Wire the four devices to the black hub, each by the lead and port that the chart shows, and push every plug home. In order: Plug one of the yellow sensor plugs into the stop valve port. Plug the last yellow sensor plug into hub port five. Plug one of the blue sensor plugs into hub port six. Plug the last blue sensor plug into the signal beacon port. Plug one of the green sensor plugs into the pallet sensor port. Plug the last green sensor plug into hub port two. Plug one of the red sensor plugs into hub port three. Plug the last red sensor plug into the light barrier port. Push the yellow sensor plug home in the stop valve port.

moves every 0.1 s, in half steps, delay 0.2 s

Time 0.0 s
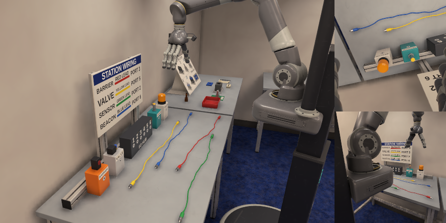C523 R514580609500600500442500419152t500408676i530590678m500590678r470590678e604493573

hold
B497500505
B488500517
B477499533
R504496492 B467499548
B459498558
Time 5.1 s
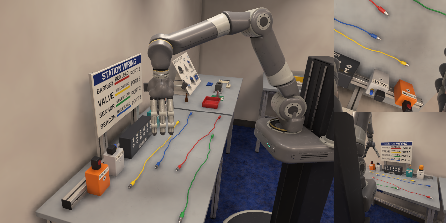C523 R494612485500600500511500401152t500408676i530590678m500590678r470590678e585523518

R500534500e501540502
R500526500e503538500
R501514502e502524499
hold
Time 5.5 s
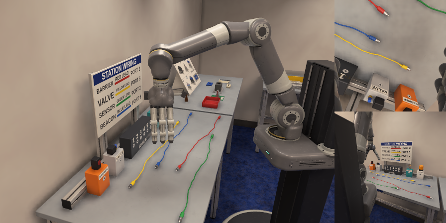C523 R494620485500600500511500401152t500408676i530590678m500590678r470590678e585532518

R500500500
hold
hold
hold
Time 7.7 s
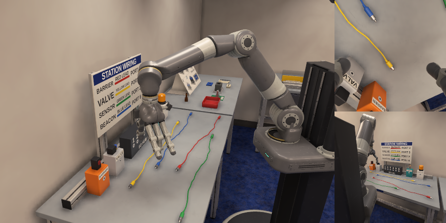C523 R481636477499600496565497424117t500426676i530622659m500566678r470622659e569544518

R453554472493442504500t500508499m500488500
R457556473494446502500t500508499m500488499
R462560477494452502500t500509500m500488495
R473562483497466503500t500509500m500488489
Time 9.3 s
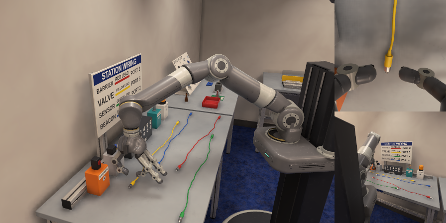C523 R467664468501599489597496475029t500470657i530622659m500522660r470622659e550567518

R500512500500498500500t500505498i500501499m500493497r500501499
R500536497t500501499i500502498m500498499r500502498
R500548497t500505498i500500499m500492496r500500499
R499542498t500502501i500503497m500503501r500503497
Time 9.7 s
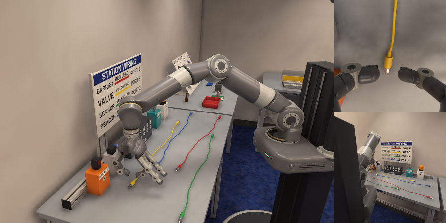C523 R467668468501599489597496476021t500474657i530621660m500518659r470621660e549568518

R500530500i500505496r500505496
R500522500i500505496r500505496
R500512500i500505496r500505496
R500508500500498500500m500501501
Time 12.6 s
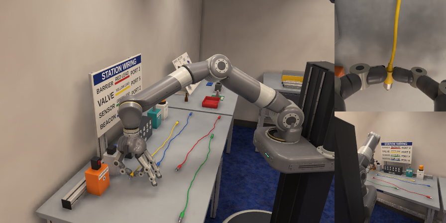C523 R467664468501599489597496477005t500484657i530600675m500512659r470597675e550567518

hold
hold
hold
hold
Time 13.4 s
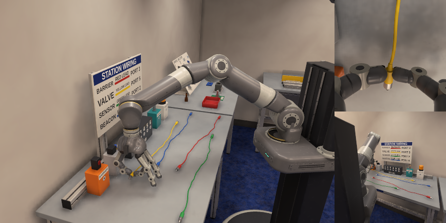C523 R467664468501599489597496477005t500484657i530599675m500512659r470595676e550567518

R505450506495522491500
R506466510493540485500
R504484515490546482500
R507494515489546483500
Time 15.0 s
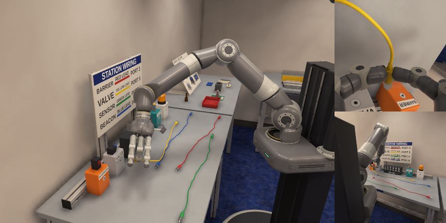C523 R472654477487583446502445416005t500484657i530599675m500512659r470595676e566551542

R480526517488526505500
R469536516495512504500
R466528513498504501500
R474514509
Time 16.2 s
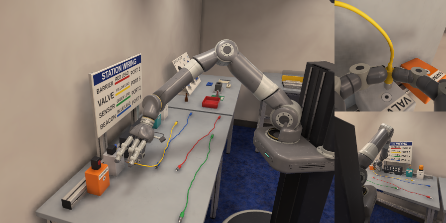C523 R464661482469576442481436426005t500484657i530599675m500512659r470595676e564556548

R484498506
R487498503
R485500504501500502500
R485500504
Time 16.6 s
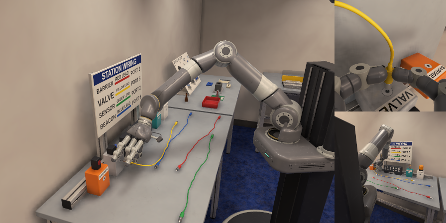C523 R460661484468575443481436426005t500484657i530599675m500512659r470595676e563558548

R488498505
R485496507
R481496508t500514491m500479487
hold
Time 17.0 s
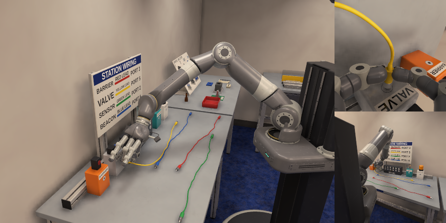C523 R458661484468576443481436426005t500483657i530599675m500512659r470595676e561559547

R488498505
hold
hold
hold
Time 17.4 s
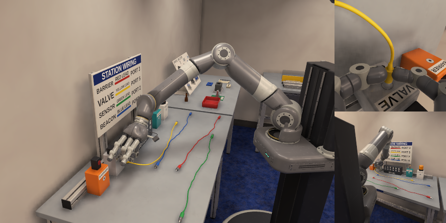C523 R456661484468576443481436426005t500484657i530599675m500512659r470595676e561560547

hold
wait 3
R497496503
R504496502
R506496501
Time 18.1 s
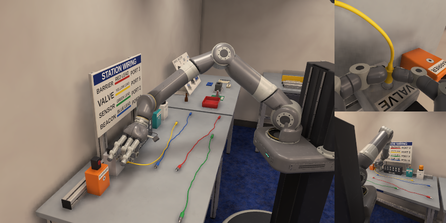C523 R456661484467575443481436426005t500483657i530599675m500512659r470595676e561559547

R503496500t500511493m500483491
Rt500504498m500494498
R501496502t500499500m500501500
Rt500498500m500502500
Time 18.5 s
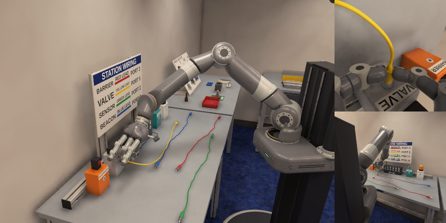C523 R457660485467575443481436426006t500483657i530599675m500512660r470595676e561559548

Rt500497499m500503499
R500500500t500496499m500503499
Rt500491501i500512492m500509500r500514493
Rt500494501i500518488r500520489
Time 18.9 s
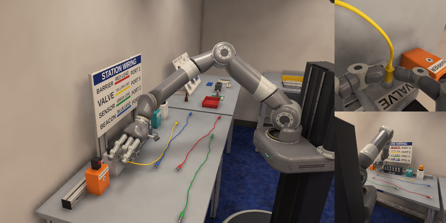C523 R457660485467575443481436426012t500480657i530599675m500515659r470595676e561559548

Ri500519487r500522486
R500500500t500499500i500515489r500515489
R501496502i500509493r500511491
R513478510i500505495r500507494
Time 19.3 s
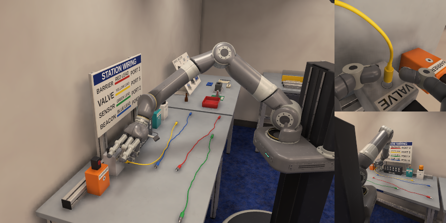C523 R457660485467575443481436426025t500474658i530619662m500523660r470617663e561559548

R528454518500502500500i500503497
R541434521502514499500
R545430522505528496500r500501499
R541454533505544493500
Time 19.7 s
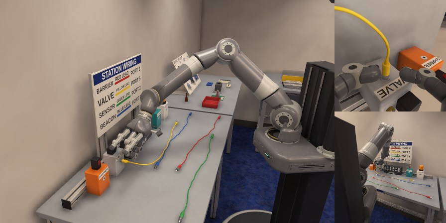C523 R462651488465576445478436426026t500474658i530624657m500523660r470624657e570550548

R531482550506556492500
R525500555506560492500t500503499i500499501m500496498r500499501
R522502552506560492500t500502500i500501500m500498500r500501500
R520502549505554493500t500503499i500498502m500495498r500498502
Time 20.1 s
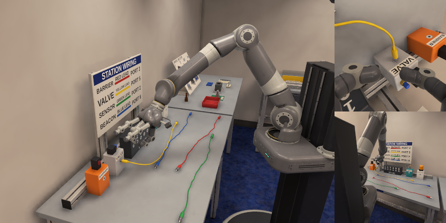C523 R469645498451580465447441439025t500475658i530624657m500523660r470624657e584536536

R517502546504550492500t500500501i500501500m500501501r500501500
R516504544504548492500m500501501e518486441
R515502542504548492500e514490452
R516502544504548492500e509494451
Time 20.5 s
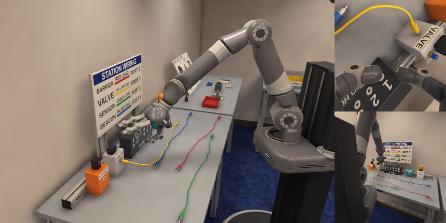C523 R473646509446583487424445465021t500476658i530625657m500521659r470624657e590531522

R516502544502548493500e506498454
R517504546501550492500
R517504548499554490500
R518504553499558490500
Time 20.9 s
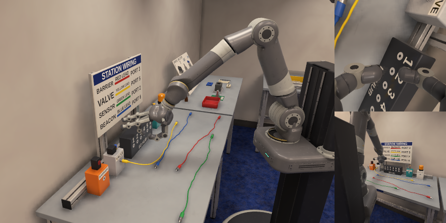C523 R477647520450586506414450496022t500476658i530624658m500521660r470625657e592530513

R519504557498562491500
R520504559498564491500
R522504557495564491500
R522504557494566492500
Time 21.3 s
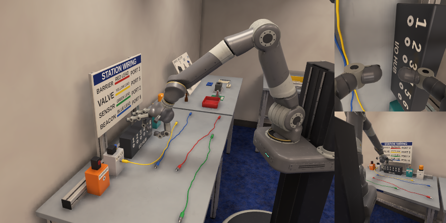C523 R482647532463590524418456538022t500476658i530624658m500522660r470625657e590532505

R523504559495564494500
R520504559493564495500
R520504559492564496500
R520506559492564496500
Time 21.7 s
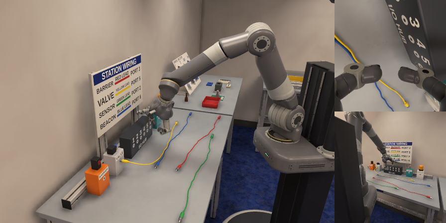C523 R487648546481593532446463576022t500476658i530624658m500522660r470625657e584536502

R522504557492562499500
R522504557491562502500
R525504558491564502500
R524504560491564502500
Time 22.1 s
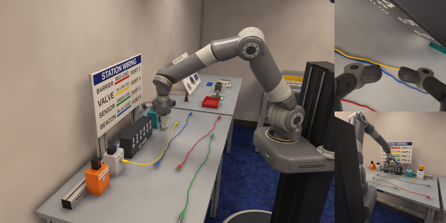C523 R492649559497595530489469595022t500476658i530624658m500522660r470625657e577540503

R523504559493562504500
R523502559492562506500
R523502559494562508500
R525504558494562508500
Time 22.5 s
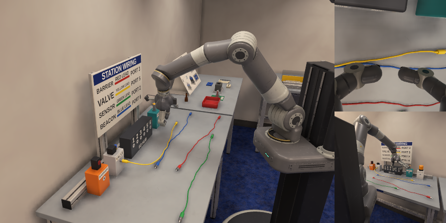C523 R498650572507597523537476590022t500476658i530624658m500522660r470625657e570544507

R522504557495564507500
R522502557496564508500
R523502556498562510500
R525502558499562511500
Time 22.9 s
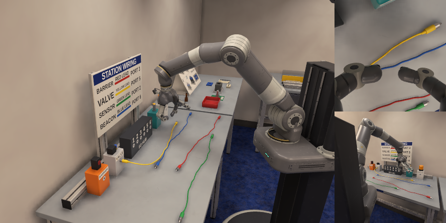C523 R504651585510598514577483561022t500476658i530624658m500522660r470625657e565548513

R523502556501562510500
R523504556502562509500
R522506557502562509500
R521510553502558509500
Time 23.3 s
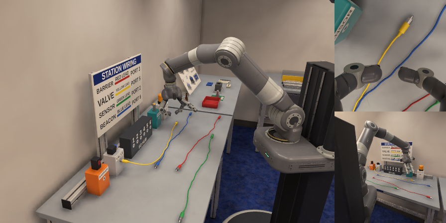C523 R509651597509599510598490518022t500476658i530624658m500522660r470625657e562551517

R519518547504550507500
R514534533505538506500
R508546522504524505500
R503542510501512502500
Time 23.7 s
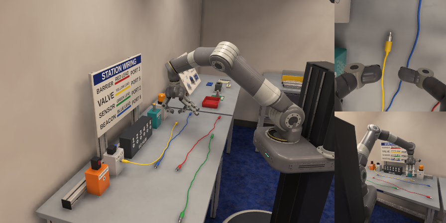C523 R514656607507599509598495479022t500476658i530624658m500522660r470625657e557557521

R503532503
R503518500
hold
hold
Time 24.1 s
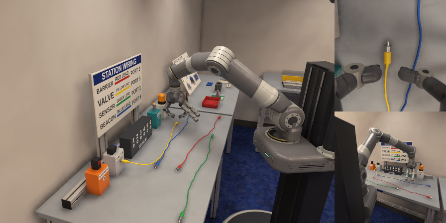C523 R514663608507599509596496473022t500476658i530624658m500522660r470625657e555560522

hold
R496524501
R493548501
R496550501
R500538500503500500500
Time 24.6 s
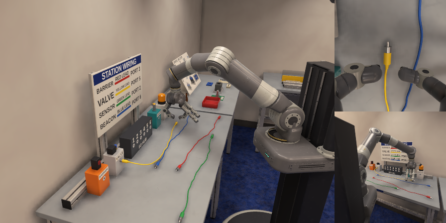C523 R514667608507599509596496473022t500476658i530624658m500522660r470625657e553563522

R502526499
R500518497
R499508498
hold
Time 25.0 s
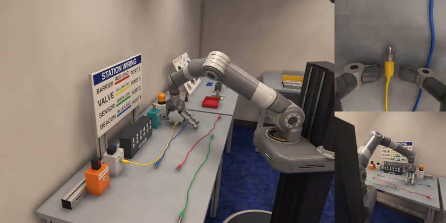C523 R513675609507599510596496473022t500476657i530624658m500522660r470625657e551565522

Rt500504501m500495500
hold
R502506499
Rt500503501m500496501
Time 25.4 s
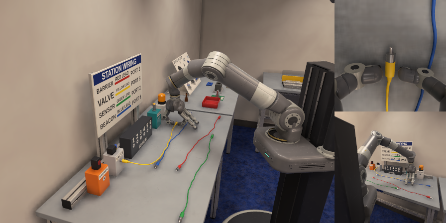C523 R513675609506599510596497473018t500478657i530624658m500520660r470625657e551565522

Rm500496501
R502506499499500498500t500502501m500496501
Rt500498501m500499500
Rt500504498i500499501m500492496r500497503
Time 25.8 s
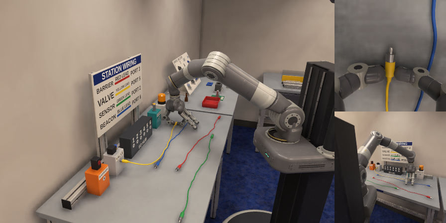C523 R513675609506599510596497473010t500481657i530624658m500515660r470625657e551565522

R502502499t500509495i500496504m500483490r500493506
R502492499t500514492i500492507m500477485
R502476499i500491507m500479486r500492506
R500458500t500515492i500492506m500478486r500492506
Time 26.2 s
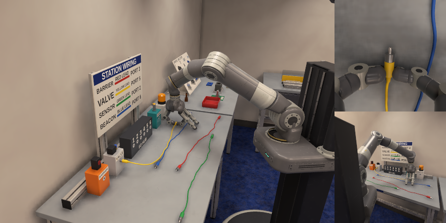C523 R514674609507599510596496473006t500482656i530620661m500512659r470619662e551565522

R500454500i500492506r500492506
R500458500t500514493i500492505r500492505
R500470500i500492505r500492505
Ri500496502r500492505
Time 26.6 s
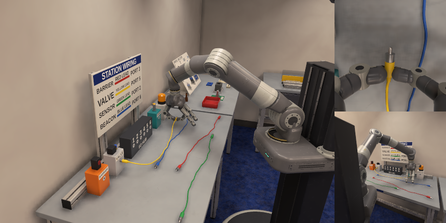C523 R514666608506599510596496473005t500483656i530612668m500512659r470612667e553562521

Ri500495503r500492505
Ri500495503r500493504
hold
R499484498500498500500
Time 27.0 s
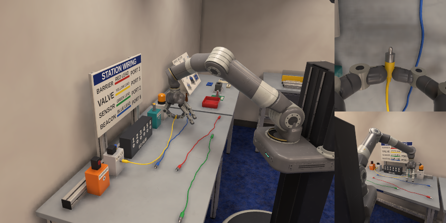C523 R513664608507599510596496473005t500484656i530604672m500512659r470602673e554561521

R498456494499496498500
R494446477498484491500i500499500r500498501
R487460453497464481500
R477480435497450474500i500499500
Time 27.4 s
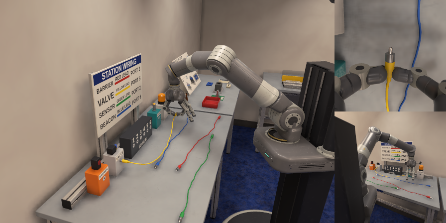C523 R513657607508599509597495476005t500484656i530601674m500512659r470599675e556559521

R478494433497448471500i500497501
R479502431500448472500
R478502430503446472500i500496502r500499500
R477502426508444472500
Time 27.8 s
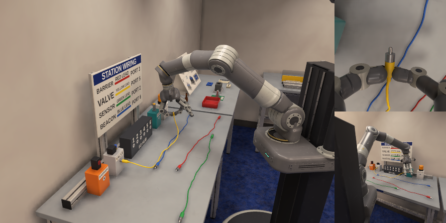C523 R508653592524596515595474518005t500484656i530598675m500512659r470598676e556558513

R478500427511444473500
R478500427512446474500r500498501
R478502427516444476500
R480502426519444476500e522504424
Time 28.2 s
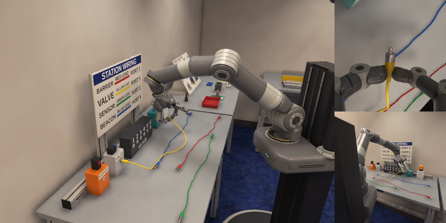C523 R503653577532588534572454552005t500484656i530595676m500512659r470596676e557560499

R478500424522444479500
R475504430523446484500
R475510435523450486500
R467520454518462490500
